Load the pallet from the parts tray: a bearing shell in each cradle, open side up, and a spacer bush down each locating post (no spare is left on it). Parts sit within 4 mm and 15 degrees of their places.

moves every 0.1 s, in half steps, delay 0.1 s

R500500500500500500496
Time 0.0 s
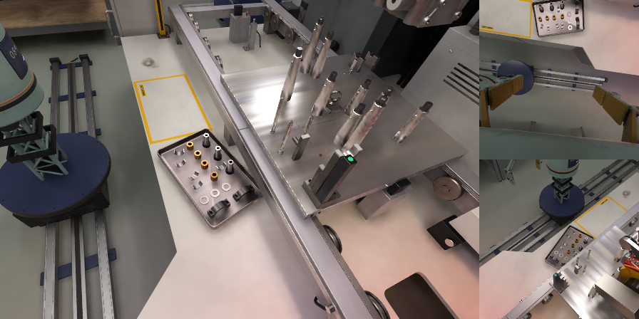C552 R414552324500600500540500408176e351385381

R505502504500504500500
R514502513500510500486
R524504523500516500500
R532506533500522500489
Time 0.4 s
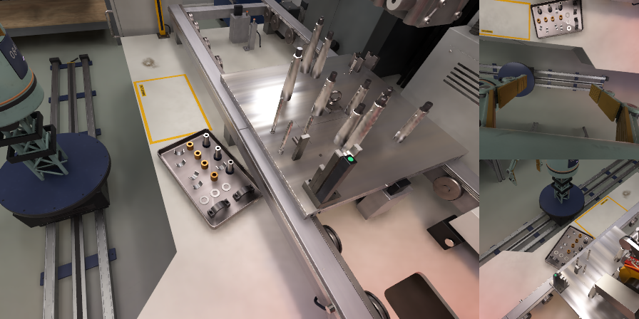C552 R416552326500600500535500406162e352385382

R538508541500528500500
R544510547500532500485
R545512549502532499500
R547516549501534497485
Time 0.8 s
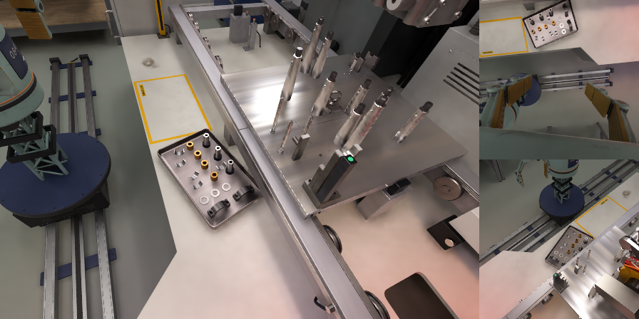C552 R424554335499600499513499401138e357386385

R546516548501534497500
R545518549502532499486
R544522547504532498500
R545524546503534496486
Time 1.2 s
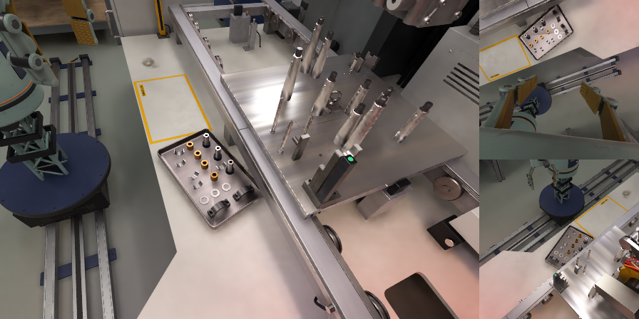C552 R434558346499600499487499401116e364388388

R544526547501534497500
R540528544501532497486
R539532543503532496500
R539534543503534496485
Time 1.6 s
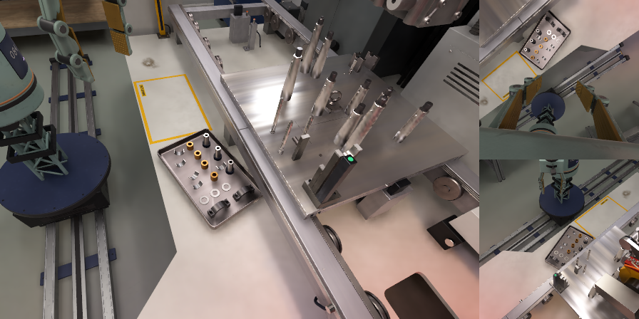C552 R443564356499600499462499407093e372391391

R540538540501534497500
R537542539501534497485
R533546536503534496500
R532550533503532496488
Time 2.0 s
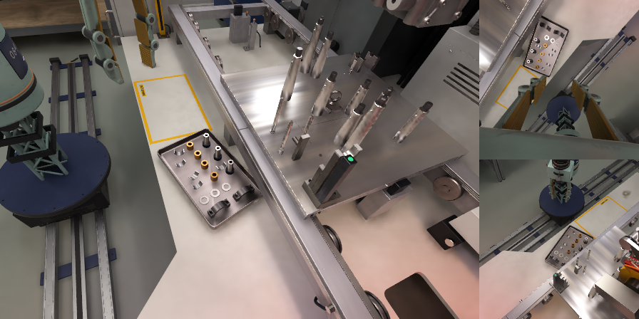C552 R451573365499600499439499421069e382396393

R528550530501530497500
R523546526501528497495
R518536520501524497500
R513528516501518497500
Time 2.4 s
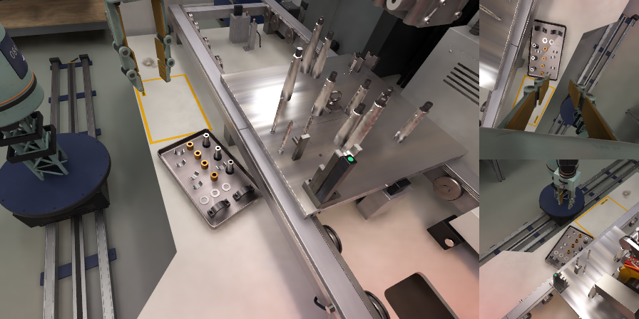C552 R457584371499600499423499437055e392402394

R507518510502510499500
R502508504502504499500
R500500500
hold
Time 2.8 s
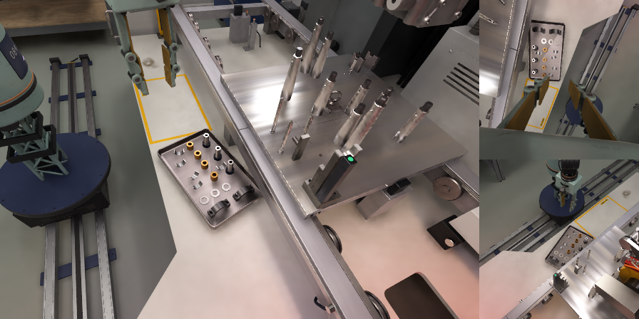C552 R458587373499600500418499442055e396405395

hold
hold
R499500503
R499500503 B500498500
R497500504
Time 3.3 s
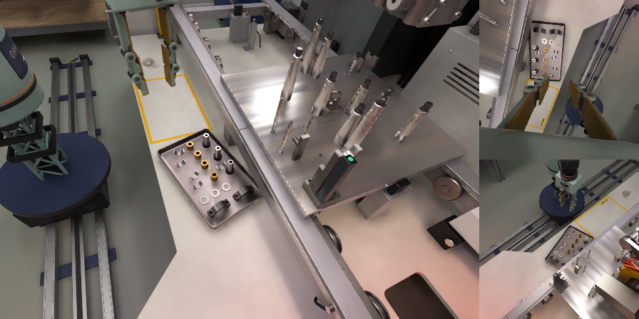C552 R458587373500600500418500442055e396405395

R498500505 B500497500
R498500508 B500496500
R498500508 B500495500
R496500509 B500495500
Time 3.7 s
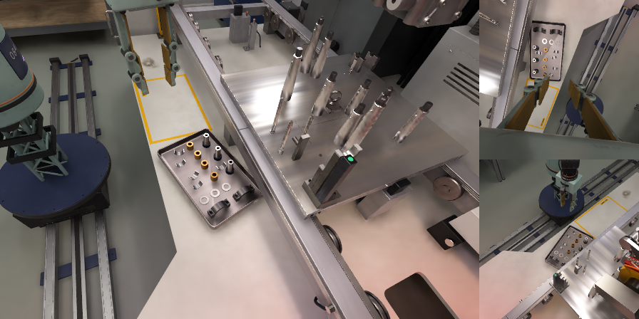C552 R458587373500600500418500442055e396404394

R495498512 B500494500
R495500512 B500493500
R494502515 B500493500
R494500515 B500492500
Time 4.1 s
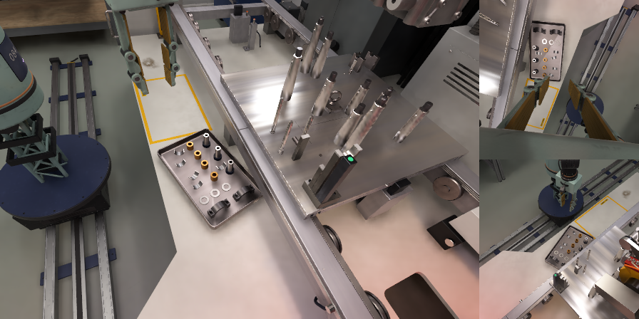C552 R458586373500600500418500442055e396404393

R493498517 B500491500
R492500515 B500491500
R492502518 B500490500
R493500520 B500490500
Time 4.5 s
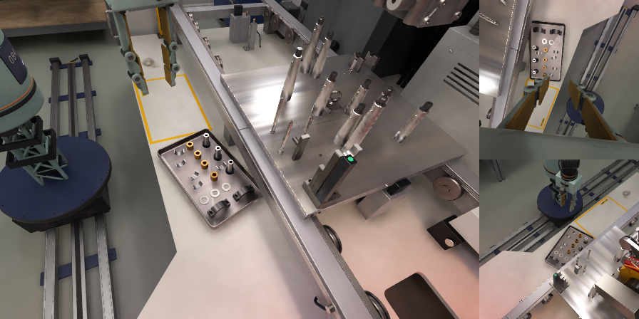C552 R458587373500600500418500442055e397403392

R493500520 B500489500
R490498524 B500488500
R491500521 B500488500
R492500523 B500487500
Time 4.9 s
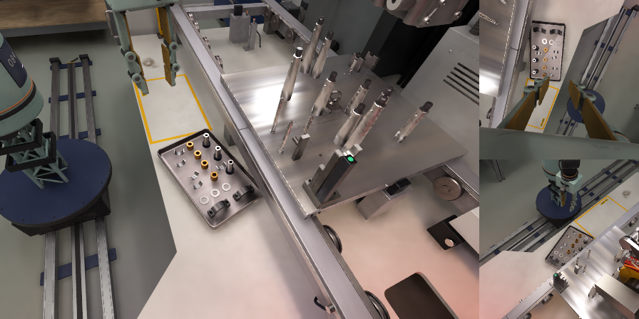C552 R458587373500600500418500442055e398402390

R490500524 B500487500
R488500525 B500486500
R487500527 B500486500
R489500526 B500485500
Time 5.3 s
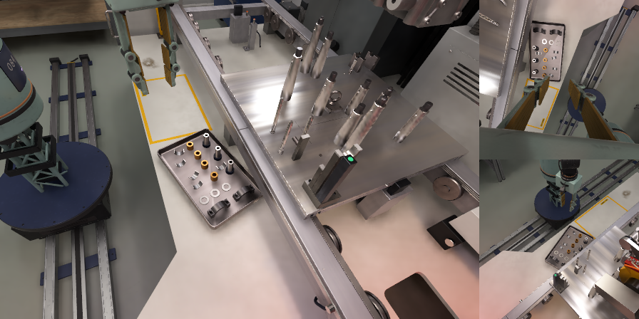C552 R458587373500600500418500442055e400400388

R489500526 B500485500
R488500529 B499485500
R488500532 B499484500
R488498529 B501484500
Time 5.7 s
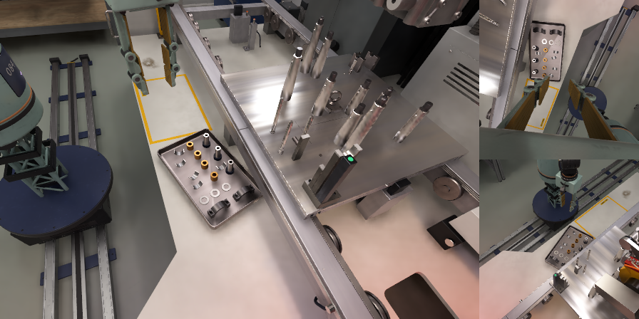C552 R458587373500600500418500442055e401399385

R490500528 B501484500
R485500531 B499484501
R485500531 B499483501
R488502532 B500483500
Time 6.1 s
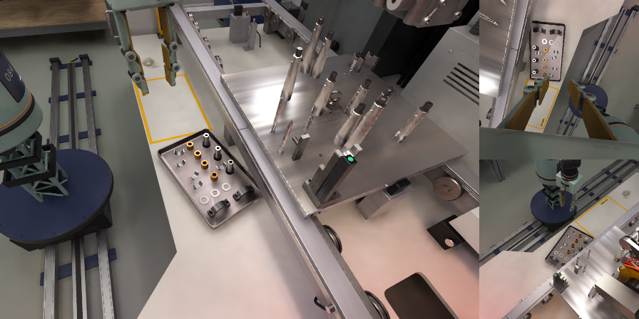C552 R458586373500600500418500442055e403398383

R488502532 B500483500
R485498531 B500483500
R488500532 B500482500
R488500532 B500482500
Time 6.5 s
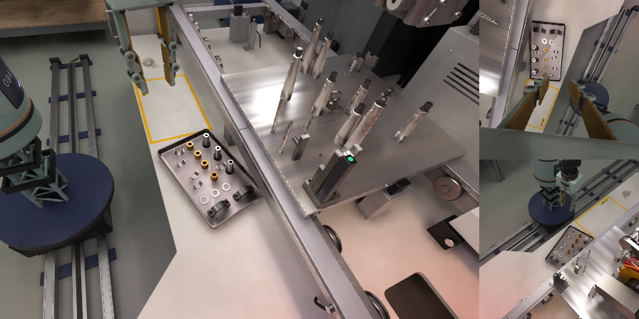C552 R458587373500600499419500442055e405397380

R486500533 B500482500
R486500533 B500483500
R488500532 B500483500
R488500532 B500482500
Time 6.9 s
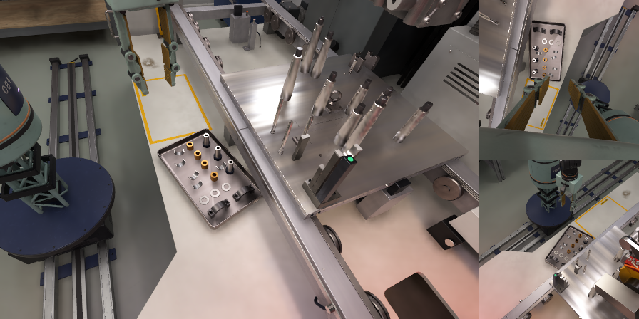C552 R458587373500600499419500442055e407396378

R486500533 B500482500
R485500531 B500483500
R485500531 B500483500
R488500532 B500483500
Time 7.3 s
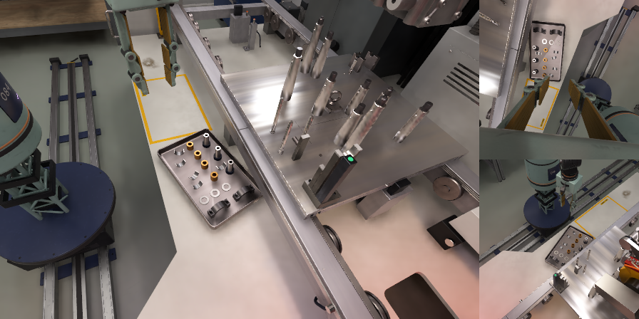C552 R458587373500600499418500442055e409395375

R489500531 B500483500
R487500530 B500484500
R487500530 B499484500
R488500529 B499484500
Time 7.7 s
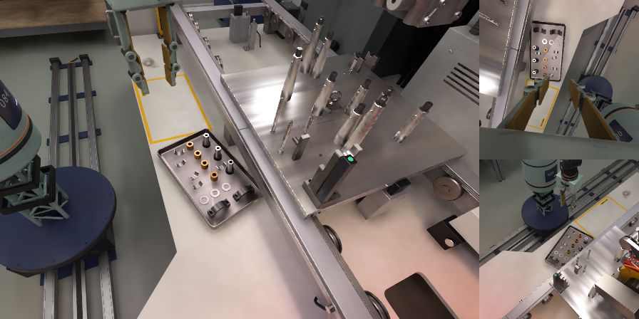C552 R458587373500600499419500442055e410394372

R488498529 B500484500
R490500528 B501484500
R487500527 B500485500
R489500526 B499486500
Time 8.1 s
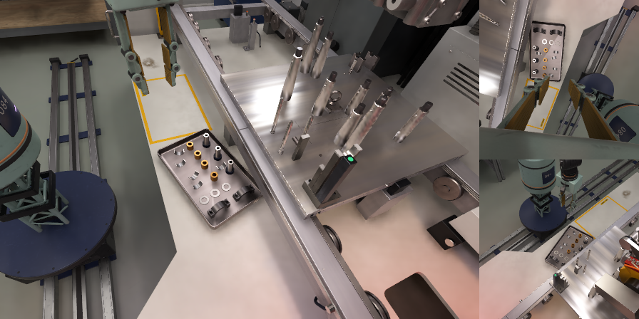C552 R459586373500600499418500442055e412394370

R487500526 B500486500
R489500526 B500486500
R490500524 B500487500
R491498521 B500488500
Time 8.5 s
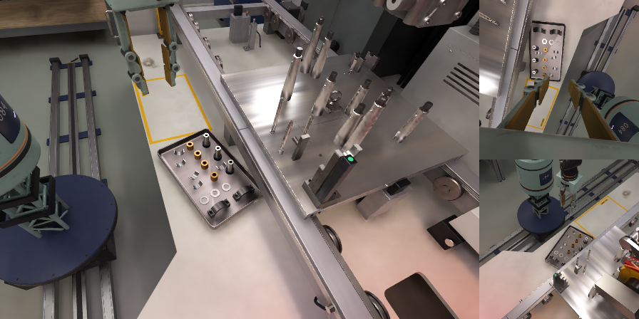C552 R458587373500600499419500442055e413393368

R494502522 B500488500
R491500521 B500488500
R493500520 B500489500
R490500519 B500490501
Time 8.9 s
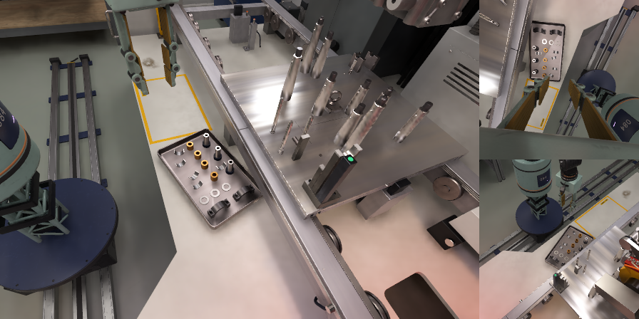C552 R458587373500600500419500442055e414393366

R492500518 B500491500
R493500517 B500491500
R494500515 B500491500
R493500513 B500492500
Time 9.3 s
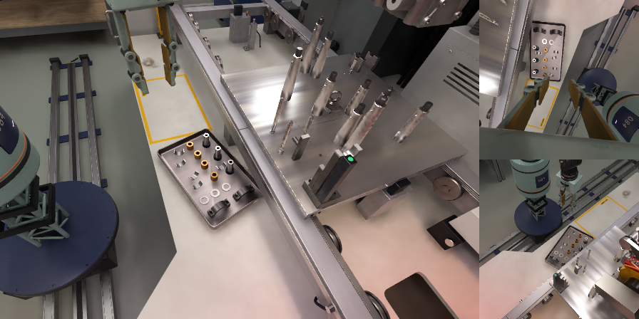C552 R458586373500600500419500442055e415392365

R493500513 B500493500
R495500512 B500494500
R497500511 B500494500
R496500509 B500495500
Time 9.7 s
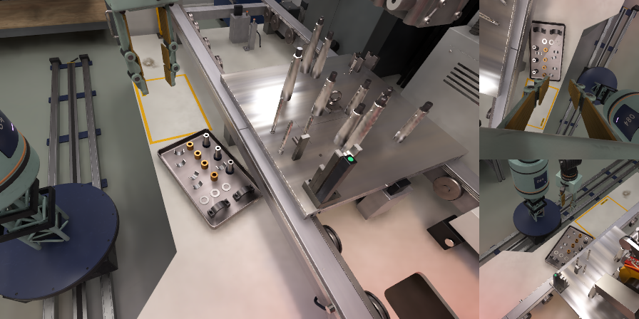C552 R458587373500600500419500442055e416392364

R498500508 B500496500
R498500508 B500497500
R498500505 B500497500
hold
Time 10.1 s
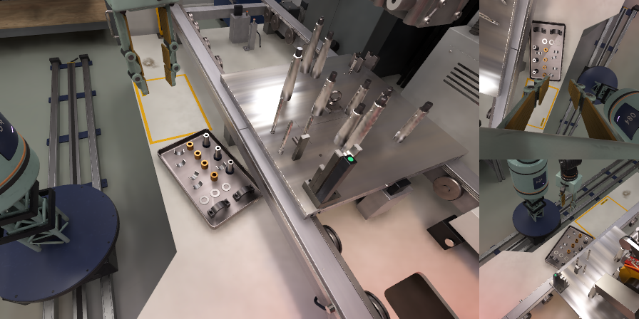C552 R458586373500600500419500442055e416392363

R498500501 B500499500
hold
hold
hold
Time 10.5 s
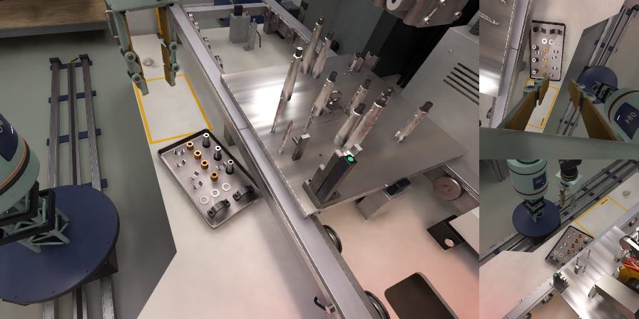C552 R458586373500600500419500442055e416392363

R501516502
R502534504
R506554506
R506566506500500500497
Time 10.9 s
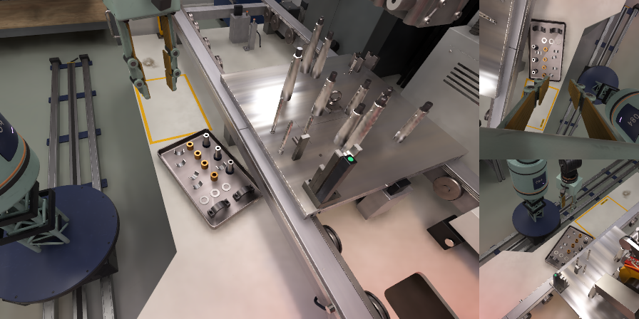C552 R459592373500600500419500442055e420395364

R508578507
R509586509
R507588510501500497500
R507590510
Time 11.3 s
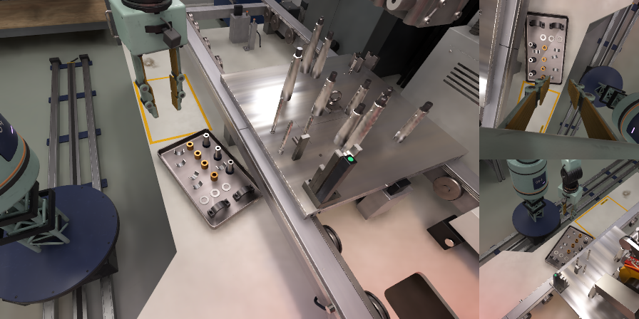C552 R460609375499600500419499442052e437407369

R507588510
R507588508
R506588506501500497497
R505588504
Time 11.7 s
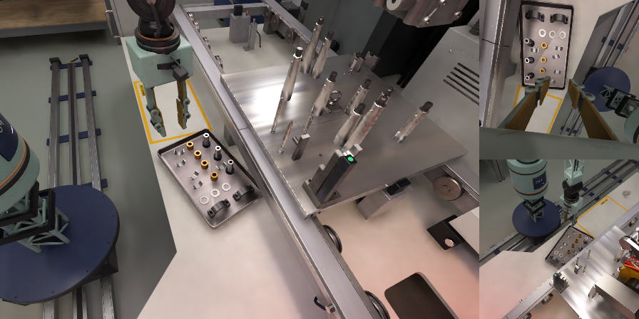C552 R462629377499600500419499442052e454425375

R503588505
R502590504
R504582503
R503572501
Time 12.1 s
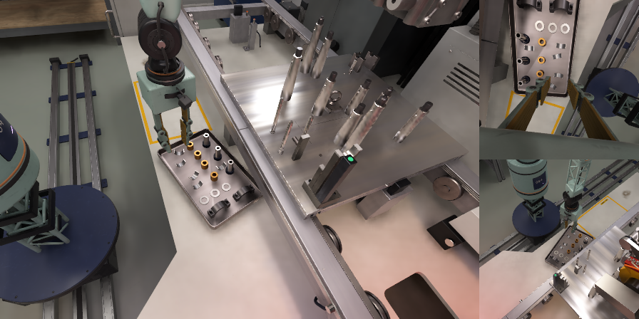C552 R463649378499600500419499442049e468444379

R501554502
R500540500501500497497
R500520500
hold
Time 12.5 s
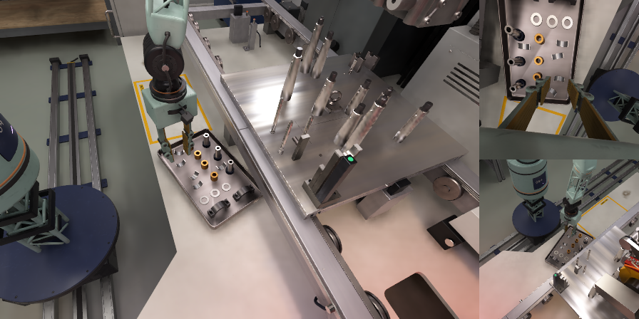C552 R463660378500600500419500442049e476458381

hold
hold
hold
hold
R498506501
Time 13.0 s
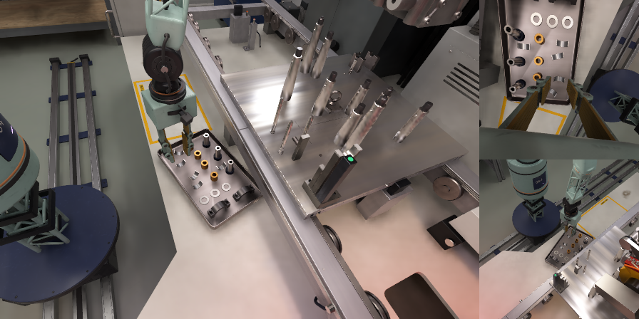C552 R463660378500600500419500442046e476458381

R498514501
R497524504
R496528505
R496530505
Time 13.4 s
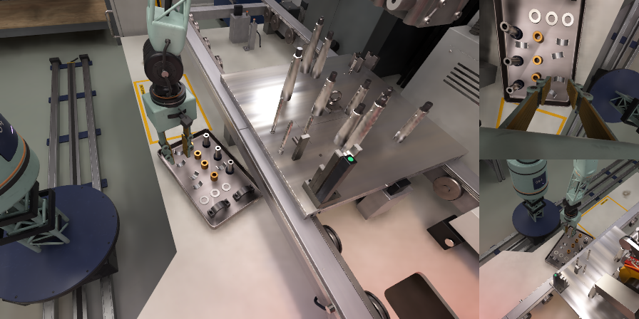C552 R462664379500600500419500442046e478462382

R497530504
R500526504
R499518503
R498510501
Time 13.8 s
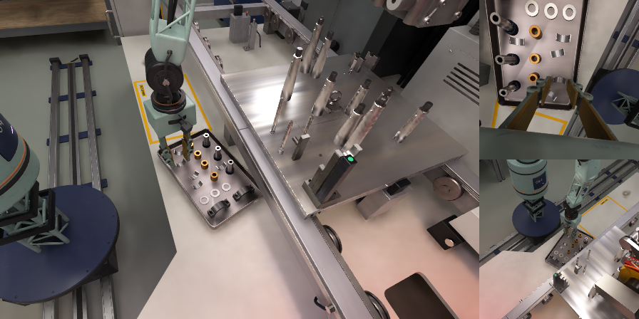C552 R462670379500600500419500442046e481468384

R500502500
hold
hold
R500500500498500501485
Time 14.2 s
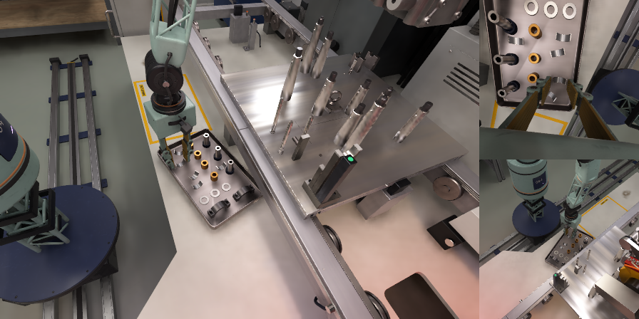C552 R462671379500600500419500442046e481470385

hold
hold
hold
hold
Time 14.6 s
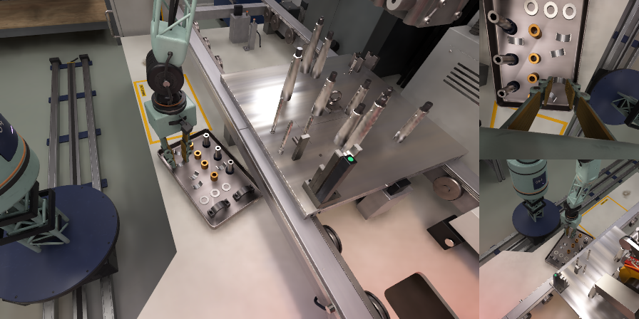C552 R462671379500600500419500442036e481470385

hold
R500500500500500500495
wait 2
R500484500
R501468497
R503448496
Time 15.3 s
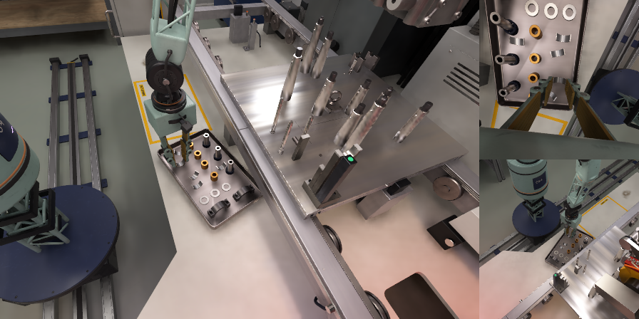C552 R462668379500600500419500442036e480469385

R504436495
R505424493
R509418491
R512416489500502500500
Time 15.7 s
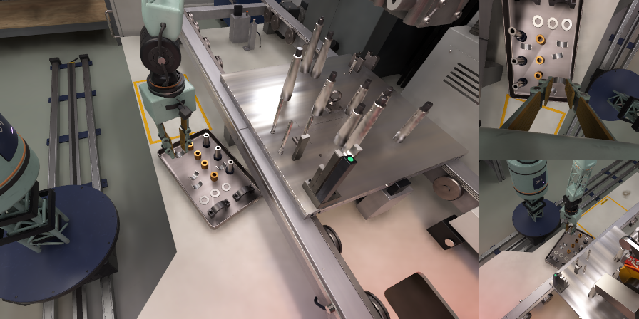C552 R463653378501600500419501442036e474454382

R514416488
R517418486499502503500
R516422484499504503500
R514444488
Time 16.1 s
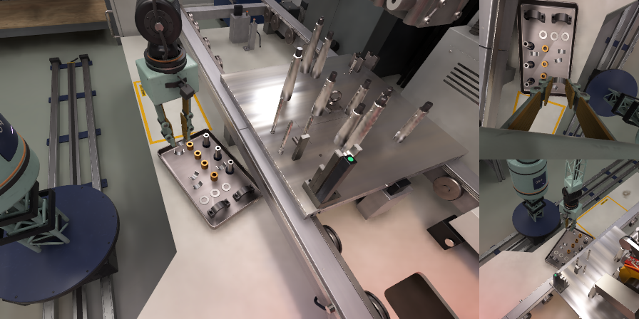C552 R466635375501600500418500443036e463435375

R510470493
R507484496
R504484495500502500500
R506480494
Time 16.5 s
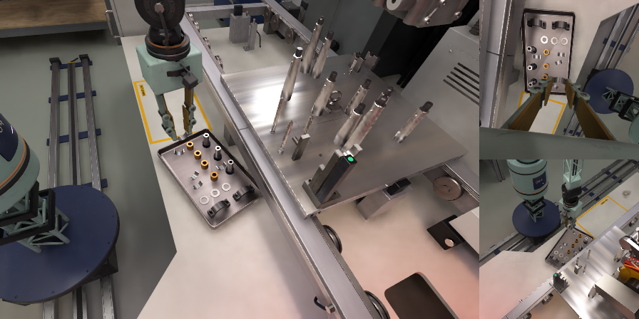C552 R468628374500600500417500444036e457426371

R508480493
R506482494498500501500
R508478493498502501500
R516456487
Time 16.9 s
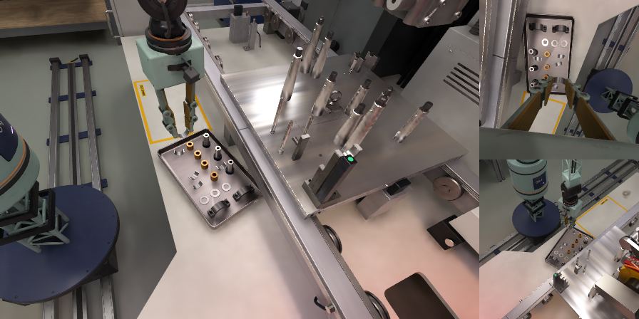C552 R469624372500600500417500445036e454423369

R525432479500504500500
R534424475
R539428475498504501500
R539430472498504501500
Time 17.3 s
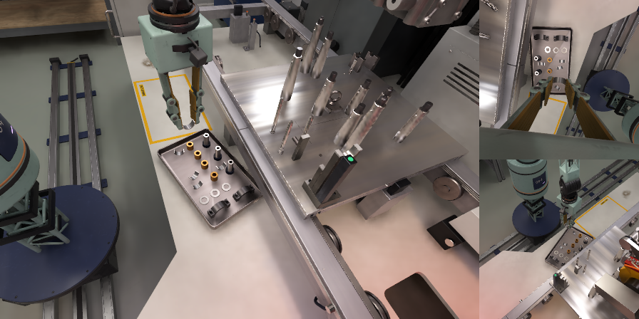C552 R475609368500600500415501447036e444413363

R540430469498504501500
R545430469500504500500
R546432471498504501500
R549436469498504501500
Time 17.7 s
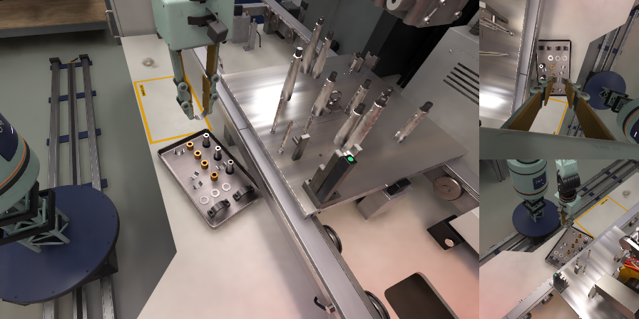C552 R485594362500600500414500450036e435404356

R553440467497504499500
R554444466499504498500
R557446467499504498500
R560446463500504500500
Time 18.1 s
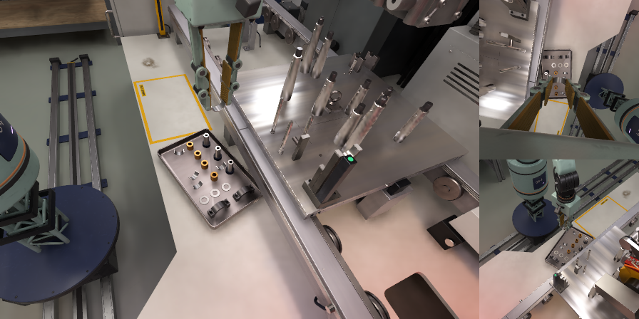C552 R496580355500600500412500452036e429399351

R562448464498504501500
R564456463497504499500
R569462463499504498500
R571464464499504498500
